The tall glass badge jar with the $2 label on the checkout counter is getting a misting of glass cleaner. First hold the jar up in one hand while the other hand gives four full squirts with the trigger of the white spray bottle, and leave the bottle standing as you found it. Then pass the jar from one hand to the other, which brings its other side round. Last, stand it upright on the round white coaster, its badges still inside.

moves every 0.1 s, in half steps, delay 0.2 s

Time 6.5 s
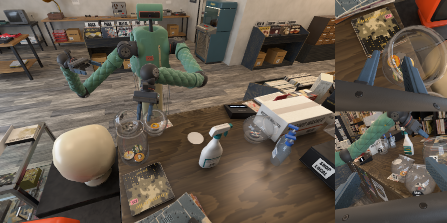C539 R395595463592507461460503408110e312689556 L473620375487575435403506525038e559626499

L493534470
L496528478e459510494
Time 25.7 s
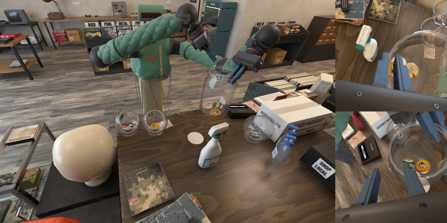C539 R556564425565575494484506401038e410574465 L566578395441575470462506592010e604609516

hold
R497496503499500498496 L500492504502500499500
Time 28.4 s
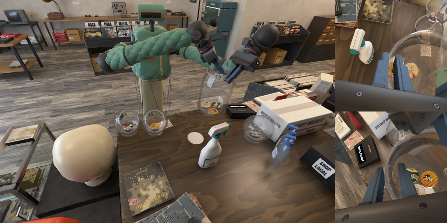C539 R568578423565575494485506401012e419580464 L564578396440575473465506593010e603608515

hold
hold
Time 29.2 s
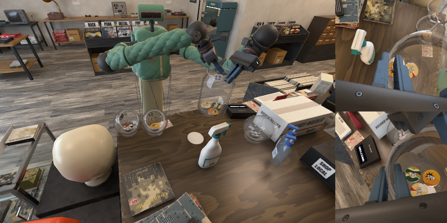C539 R568579423565575495484507401011e419581464 L564578396440575472465507593028e603609516

hold
L503488507
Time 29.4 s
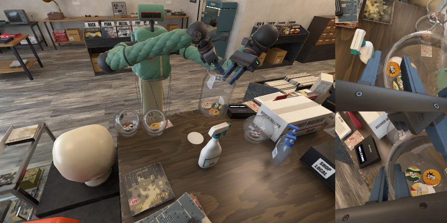C539 R568579423565575495485507401010e419581464 L564578396440575472465506593034e603609515

L515472512
L529456521
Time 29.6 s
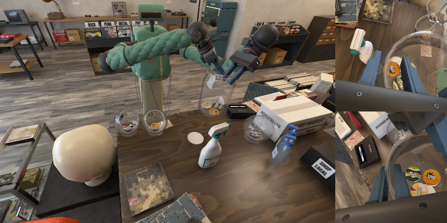C539 R568579423565575495485507401010e419581464 L564578396440575473465506593034e603608516

L542444531
L544446550
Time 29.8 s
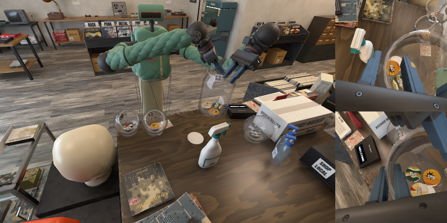C539 R568579423566575495485507401010e419581464 L567575397440575473465506593034e604606516

L545452571e544480533
R494492500496504500500 L540470585e566490550
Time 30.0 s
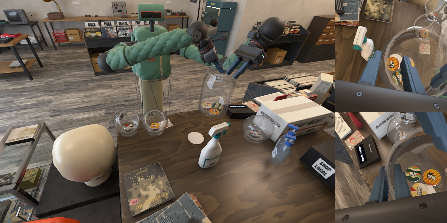C539 R568579423566575495485507401010e419581464 L572570401440575473465506593034e607603519

R490492495496512500500 L539480594501502502500e574496562
R481492488498522501500 L532488593e557516551
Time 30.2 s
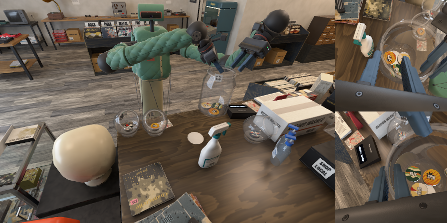C539 R568578423566575495484507401010e418580464 L576566408440575472465506593034e616602525

R473494484498528501500e506502498 L526490580501500502500e543518542
R468492478497534499500e491478503 L515492563501500502500e540502538
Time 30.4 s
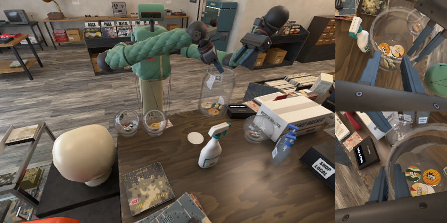C539 R567578422565575490479506402010e416579464 L581565418440575473465506594034e624604532

R466494477497536499500e487472505 L511494547e530494534
R463496475497538499500 L506494532e514496514
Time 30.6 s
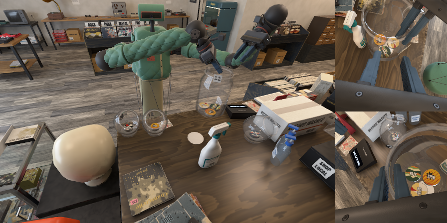C539 R565578420563576483468506405010e414577464 L583564426440575472465506593034e629604538

R466510477498538501500
R471536481498532501500
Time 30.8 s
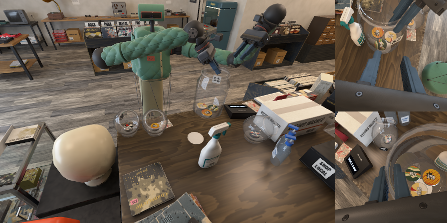C539 R561578417561575475455506411010e410574465 L585563430439575473465506593034e632604541

R480574486498520501500
R490600495498508501500
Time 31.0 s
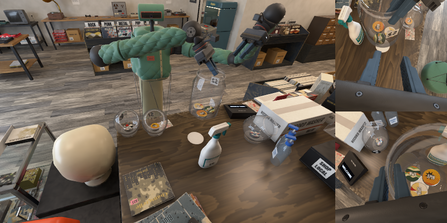C539 R558580415557575467443506418010e408573465 L585563431439575473465506593034e632604541

R494608500 L496496501
R495600504
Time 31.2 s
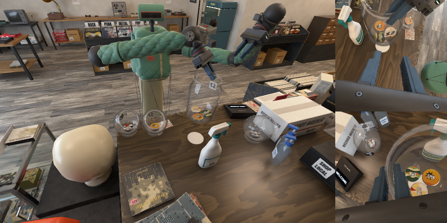C539 R557590414555575463439506421010e406578464 L585563431439575473465505593034e632604541

R496590506e507546491
R496572506
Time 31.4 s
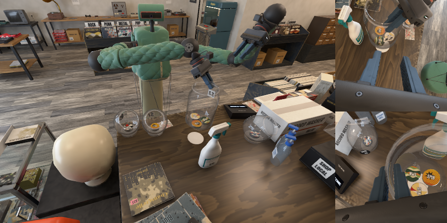C539 R557602413555575463439506421010e405584463 L585564431439575473465505594034e632604541

R496548506
R495528504
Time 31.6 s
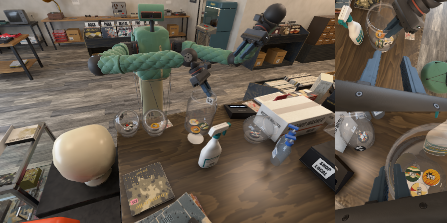C539 R557611413555575463439507421010e404587463 L585563431439575473465505594034e633604541

R494508502
hold
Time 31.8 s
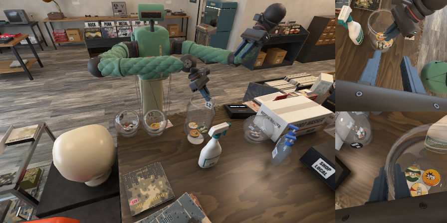C539 R557617414555575463439506421010e404589462 L585563431439575473465505594034e633604542

hold
hold
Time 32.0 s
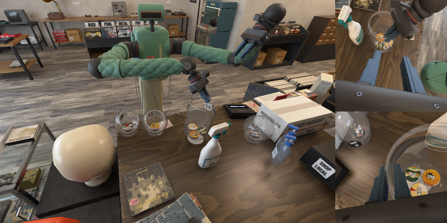C539 R557617414555575463439506421010e403589462 L585563431439575473465505594034e632604541

R496510501
R498528501
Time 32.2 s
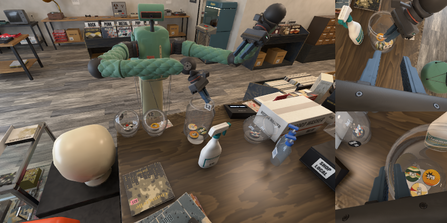C539 R557617414555575463439506421010e403589462 L585563431439575473465505594034e633604541

R496540500499500503500
R496538500
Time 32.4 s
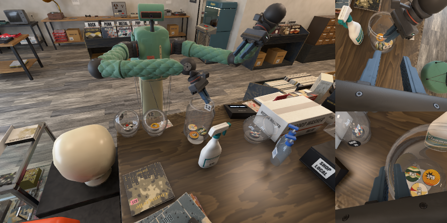C539 R557621413555575463439506421010e403591462 L585563431439575473465505594034e632604541

R496530501
R497518503
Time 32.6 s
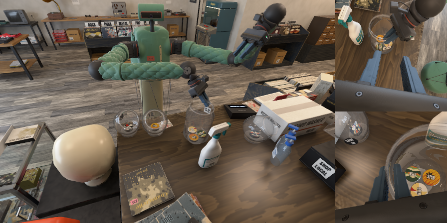C539 R557625413554576464439506421010e403593462 L585563431439575473465505594034e632604541

R495504504
R495498504496500501524
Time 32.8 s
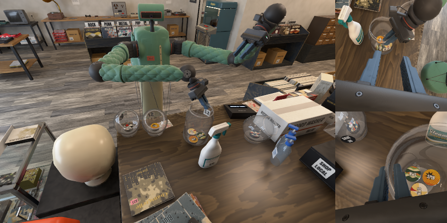C539 R557628413554576464439506421010e403595462 L585564431439575473465505594034e632604541

hold
R496494501
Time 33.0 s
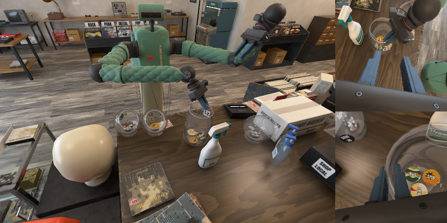C539 R557629413554575463439506421010e403595462 L585563431439575473465505594034e633604541

hold
hold
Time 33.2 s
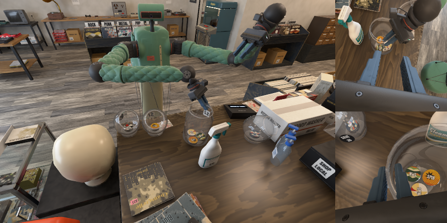C539 R557628413554575463439505421034e403595462 L585563431439575473465505594034e633604541

hold
R495496504
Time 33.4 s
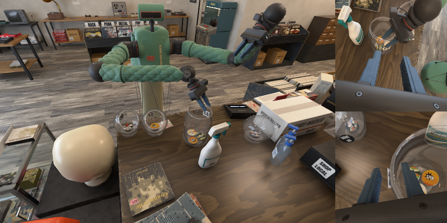C539 R557628413554575462439505421034e403595462 L585563431439575473465505594034e632604541

R486482509
R475464518
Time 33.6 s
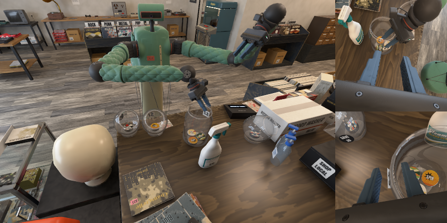C539 R557628413554575462439505421034e403595462 L585564431439575473465505594034e632604541

R461444527
R453432535500500500506e470474507
